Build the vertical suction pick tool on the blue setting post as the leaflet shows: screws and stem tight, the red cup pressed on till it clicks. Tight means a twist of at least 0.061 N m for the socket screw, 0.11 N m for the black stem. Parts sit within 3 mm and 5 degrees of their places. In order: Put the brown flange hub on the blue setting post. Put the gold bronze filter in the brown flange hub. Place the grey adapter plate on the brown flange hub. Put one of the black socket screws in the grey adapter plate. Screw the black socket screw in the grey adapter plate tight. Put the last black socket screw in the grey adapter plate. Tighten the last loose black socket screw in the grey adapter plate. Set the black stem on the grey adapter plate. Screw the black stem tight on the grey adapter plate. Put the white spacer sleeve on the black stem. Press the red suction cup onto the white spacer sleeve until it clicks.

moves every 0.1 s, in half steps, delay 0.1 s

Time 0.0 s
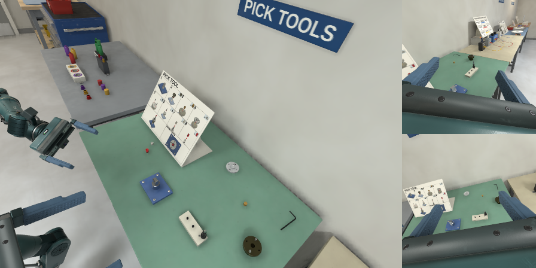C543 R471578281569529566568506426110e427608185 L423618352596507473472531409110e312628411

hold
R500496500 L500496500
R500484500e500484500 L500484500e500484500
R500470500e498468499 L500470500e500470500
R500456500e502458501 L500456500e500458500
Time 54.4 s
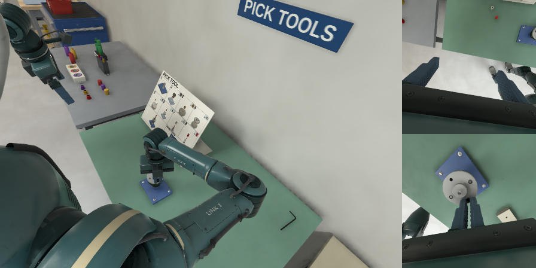C543 R474666358500600501600500505007e535605314 L398595392509595529559519421110e322564363

R500500500500504500500
hold
R500500500500492500514
R502500501500450500507
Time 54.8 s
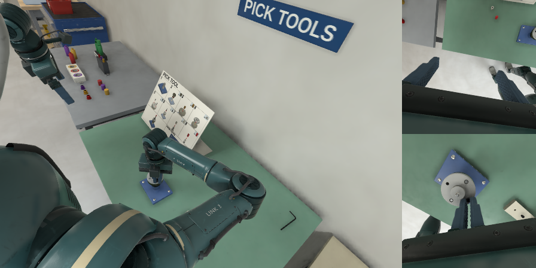C543 R474666358500600501600500500007e535605314 L398595392509595529559519421110e322564363

R507500502500406500500
R507500502500384500500
R505500503500378500500
R503500505500378500500e502474508
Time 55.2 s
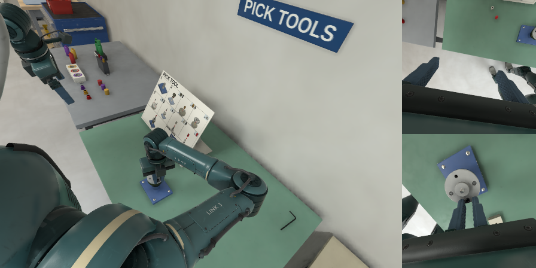C543 R475666359500600500584500554014e536602314 L398595392509595529559519421110e322564363

R503500505500396500486
R501500502500478500500
R499500496500566500500
R497500495500612500500
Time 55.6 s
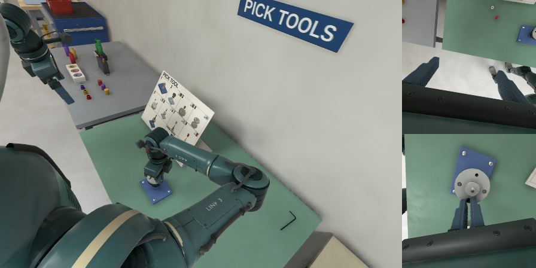C543 R476666359500600500545500589007e536600315 L398595392509595529559519421110e322564363

R495500495500624500500
R493500498500624500500
R495500497500604500515
R500500500500522500507
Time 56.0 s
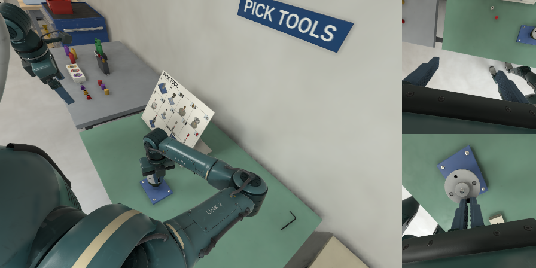C543 R475666359500600500595500531007e535603314 L398595392509595529559519421110e322564363

R504500501500432500500
R505500503500386500500
R505500503500378500500
R503498505500378500500e502472508
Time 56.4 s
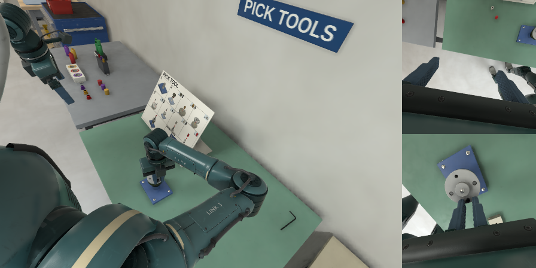C543 R475666359500600500584500554014e536602314 L398595392509595529559519421110e322564363

R503500505500396500486
R501500502500478500500
R499500496498568501500
R497500495500612500500
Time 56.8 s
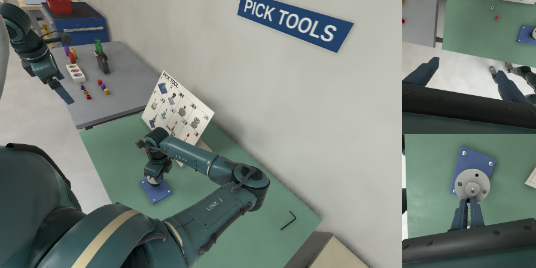C543 R476666359500600500546499589007e536599315 L397595392509595529559519421110e322564363

R495500495500622500500
R495500497500622500500
R495500497500606500514
R498500499500522500507
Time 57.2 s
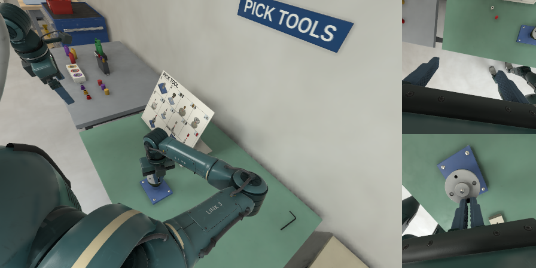C543 R475666359500600500598500521007e535604314 L397595392509595529559519421110e322564363

R502500501500432500500
R505500505500388500500
R507500504500380500500
R505500505501378502500
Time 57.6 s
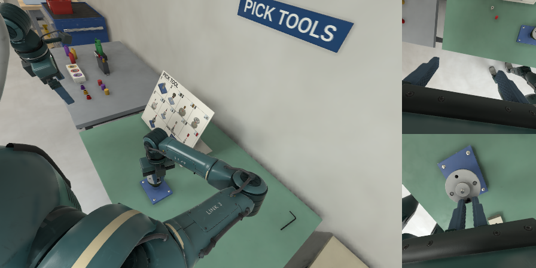C543 R475666359500600500578500562014e536601315 L398595392509595529559519421110e322564363

R503500503500394500486e502478506
R501500502500478500500
R497500497500568500500
R497500495500612500500
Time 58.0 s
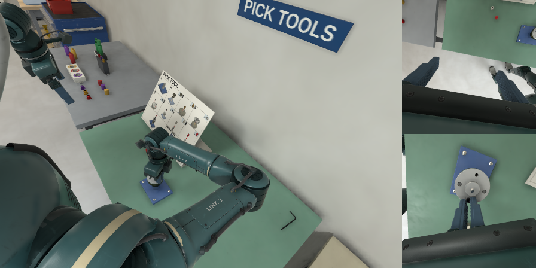C543 R476666359500600500539500592007e536599315 L398595392509595529559519421110e322564363

R495500495500622500500
R495500497500622500500
R495500497500606500514
R498500501500522500507
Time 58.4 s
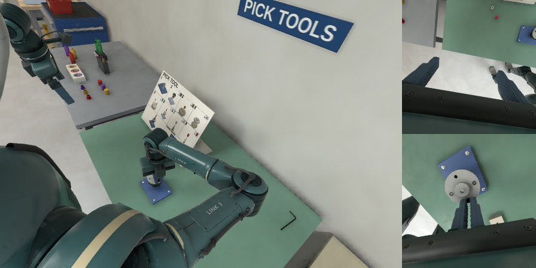C543 R475666359500600501595500531007e535603314 L398595392509595529559519421110e322564363

R502502501500432500500
R505500503500388500500
R507500502500378500500
R505500505500380500500e500476508
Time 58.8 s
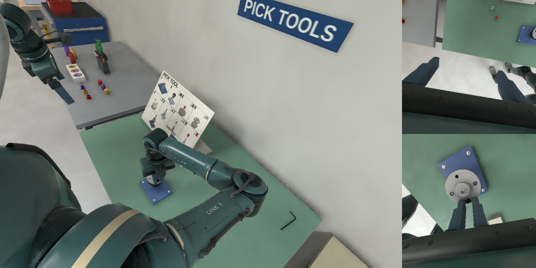C543 R475666359500600501584500554014e536602314 L398595392509595529559519421110e322564363

R503500505500394500486
R501498502500478500500
R497500497500568500500
R497500495500614500500
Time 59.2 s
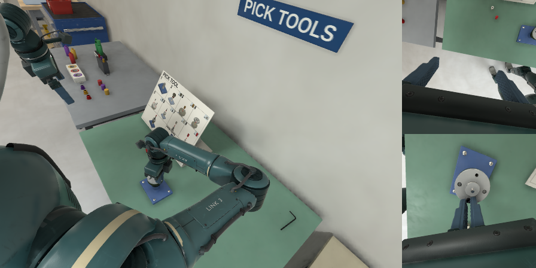C543 R476666359500600500545500589007e536600315 L397595392509595529559519421110e322564363

R495500495500624500500
R495500497500622500500
R493500498500614500500
R496500499500572500500
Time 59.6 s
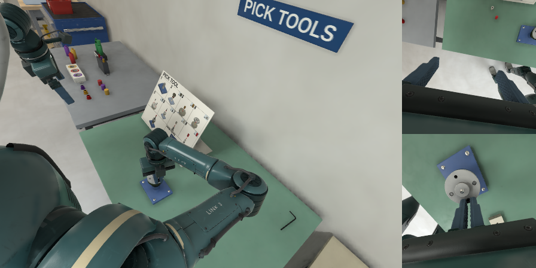C543 R475666359500600501598500521007e535604314 L398595392509595529559519421110e322564363

R498500499500526500500
hold
hold
R502500501498450501514
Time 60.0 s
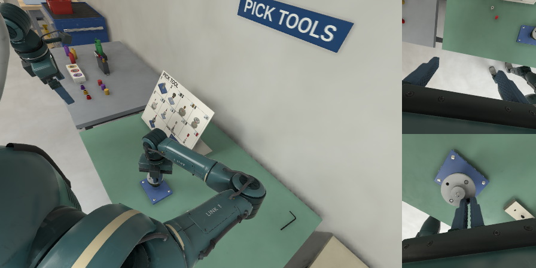C543 R474666358500600501600500499007e535605314 L398595392509595529559519421110e322564363

R504500501498400501507
R507500502500380500500e505474505
R507500504500380500500
R505498505501378502500
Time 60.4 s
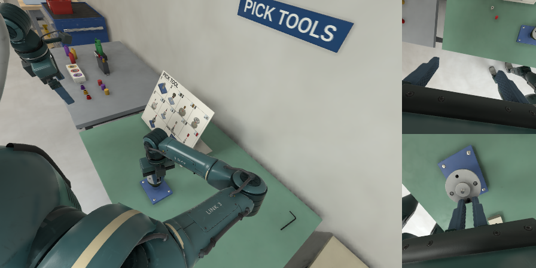C543 R475666359500600500578499563014e536600315 L398595392509595529559519421110e322565363

R503500505501394502486
R500500500500476500500
R497500497500568500500
R497500495500614500500
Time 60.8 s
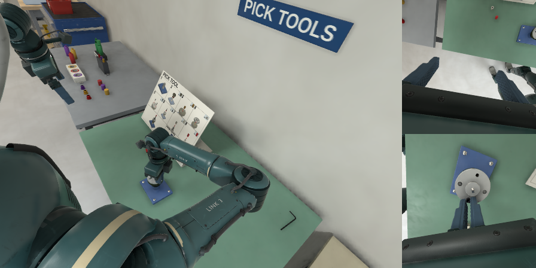C543 R476666359500600500546500589007e536600315 L398595392509595529559519421110e322564363

R497500497499620498500
R495500497499622498500
R493500498500606500515
R498500501500522500507e500498500
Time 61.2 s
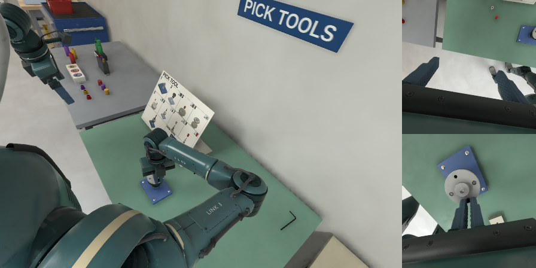C543 R475666359500600500595500531007e535603314 L398595392509595529559519421110e322564363

R502500501500434500500
R505500503500388500500
R505500503500380500500
R505500505500378500500
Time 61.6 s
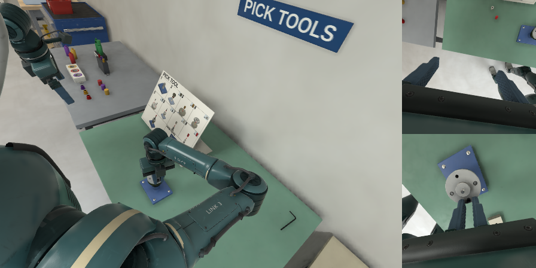C543 R475666359500600500578500563014e536601315 L398595392509595529559519421110e322564363

R503500505501392502486
R501500502500478500500
R499500496500568500500
R497500495500614500500e501512496
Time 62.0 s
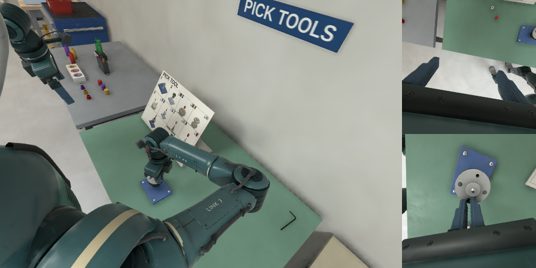C543 R475666359500600500545499589007e536600315 L397595392509595529559519421110e322564363

R497500495500624500500
R495500497500624500500
R495500497500606500514
R498500499500520500507
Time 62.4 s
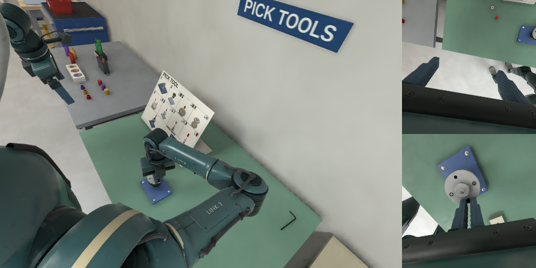C543 R475666359500600501595500530007e536603314 L397595392509595529559519421110e322564363

R502500501498432501500
R505500503498388501500
R505500505500380500500
R505500505500378500500e503476505
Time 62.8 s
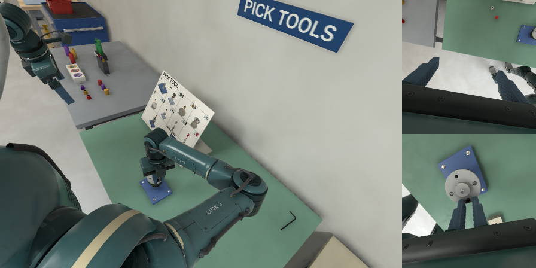C543 R475666359500600500584500554014e535602314 L398595392509595529559519421110e322564363

R503500505500394500486
R501500502500476500500
R499500496500566500500
R497500495500612500500
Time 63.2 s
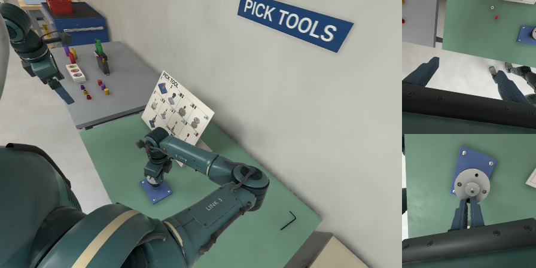C543 R476666359500600500546500589007e536599315 L397595392509595529559519421110e322564363

R495500495500622500500
R493500498500624500500
R495500497500606500514
R498500501500520500507
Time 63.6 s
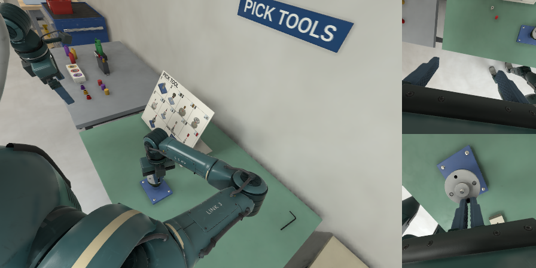C543 R475666359500600500598500521007e535604314 L398595392509595529559519421110e322564363

R504500501500432500500
R505500503500388500500e503476505
R505500503500378500500
R503500505500376500500
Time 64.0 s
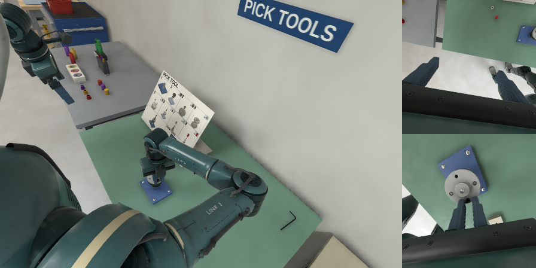C543 R475666359500600500578500562014e536600315 L398595392509595529559519421110e322564363

R503500505501394502486
R502500501501478502500
R499500496500566500500
R497500495499614498500
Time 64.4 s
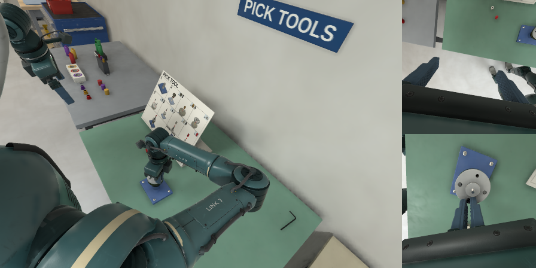C543 R476666359500600500538500592007e536599315 L397595392509595529559519421110e322564363

R495500495499622498500
R495500497500622500500
R495500497500614500500e498512499
R496498499500572500500
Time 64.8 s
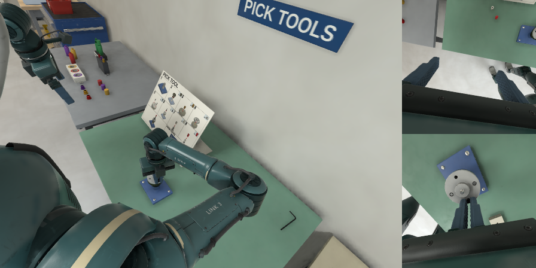C543 R475666359500600500598500521007e535604314 L398595392509595529559519421110e322564363

hold
R499498498500504500500
hold
hold
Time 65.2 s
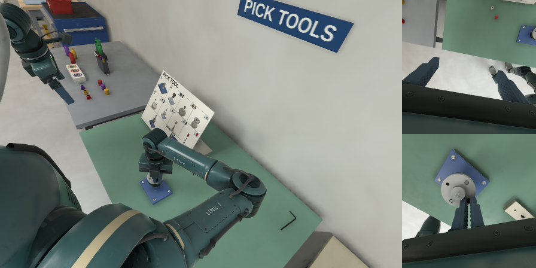C543 R474666358500600501600500500007e535604314 L398595392509595529559519421110e322564363

R504500501500450500514
R506500500500400500507
R507500502500380500500
R505500505500380500500
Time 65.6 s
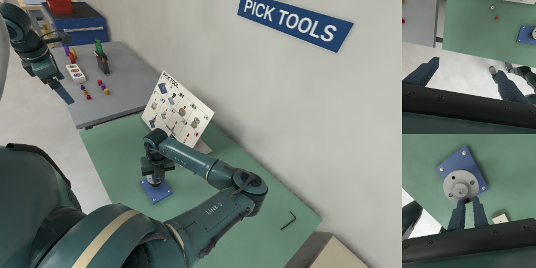C543 R475666359500600501584500554014e536601314 L398595392509595529559519421110e322564363

R503500505500380500500
R502498506500396500486
R500500500500476500500
R499500496500566500500
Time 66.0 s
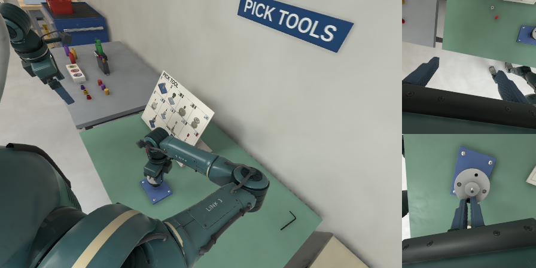C543 R476666359500600500539500592007e536599315 L398595392509595529559519421110e322564363

R497500495500612500500e501510496
R495500495500622500500
R493500498500622500500
R493500498500606500514
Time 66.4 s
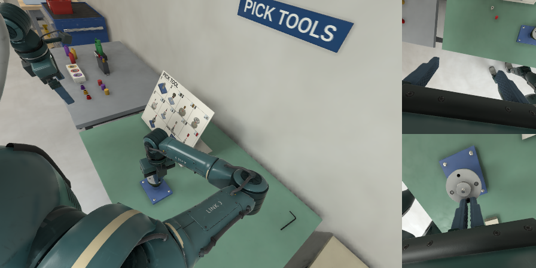C543 R475666359500600500591500541007e536601315 L398595392509595529559519421110e322564363

R500500500500522500507
R504500501500434500500
R507500502500388500500
R505500505500378500500
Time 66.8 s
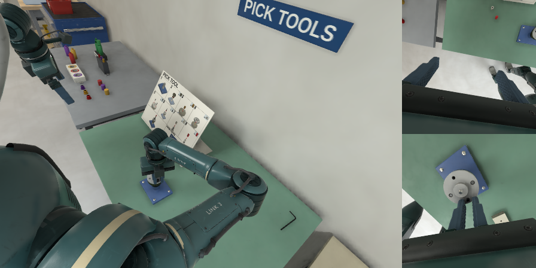C543 R475666359500600501584500554014e536601314 L398595392509595529559519421110e322564363

R503500505500378500500
R502500506501394502486
R500500500500476500500e501492502
R499500496500568500500
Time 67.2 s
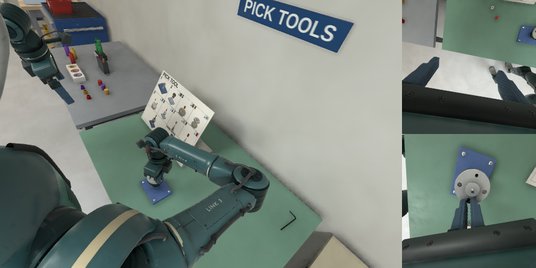C543 R476666359500600500539500592007e536599315 L397595392509595529559519421110e322564363

R497500495500612500500
R497500495500624500500
R495500497500622500500
R495500497498604501514
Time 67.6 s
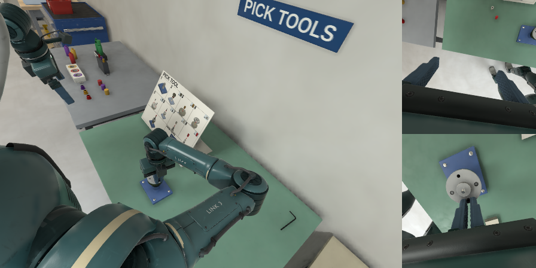C543 R475666359500600501595500531007e535603314 L397595392509595529559519421110e322564363

R498500499498522501507
R504500501500432500500
R507500502500386500500e505474505
R505500505500378500500
